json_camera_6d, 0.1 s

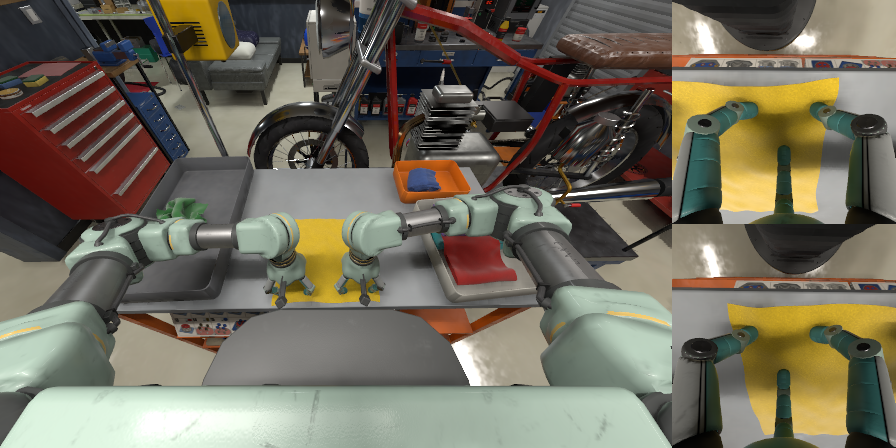R 59 162 623, 0 61 79, -88 -38 29, 66, tips 0 -42 147, 36 21 146, -36 20 146. L -117 166 620, 1 62 79, -86 41 -31, 67, tips 0 41 146, 36 -21 147, -36 -21 146. Base. Head 0 52. Camera 1486, 0 -61 -79
{"right": {"position": [0.059, 0.162, 0.623], "rotation": [-0.476, 0.695, -0.538, -0.879, -0.376, 0.292], "gripper": 0.066, "thumb": [0.000, -0.042, 0.147], "index": [0.036, 0.021, 0.146], "middle": [-0.036, 0.020, 0.146]}, "left": {"position": [-0.117, 0.166, 0.620], "rotation": [0.518, 0.673, -0.528, -0.855, 0.411, -0.315], "gripper": 0.067, "thumb": [0.000, 0.041, 0.146], "index": [0.036, -0.021, 0.147], "middle": [-0.036, -0.021, 0.146]}, "base": [0.000, 0.000, 0.000], "head": [0.000, 0.907]}

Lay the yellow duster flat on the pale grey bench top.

{"right": {"position": [0.059, 0.164, 0.624], "rotation": [-0.477, 0.696, -0.537, -0.879, -0.376, 0.294], "gripper": 0.067, "thumb": [0.000, -0.042, 0.147], "index": [0.036, 0.021, 0.147], "middle": [-0.035, 0.020, 0.147]}, "left": {"position": [-0.117, 0.167, 0.620], "rotation": [0.518, 0.672, -0.529, -0.855, 0.411, -0.315], "gripper": 0.067, "thumb": [0.000, 0.041, 0.146], "index": [0.036, -0.021, 0.147], "middle": [-0.036, -0.021, 0.146]}, "base": [0.000, 0.000, 0.000], "head": [-0.001, 0.907]}
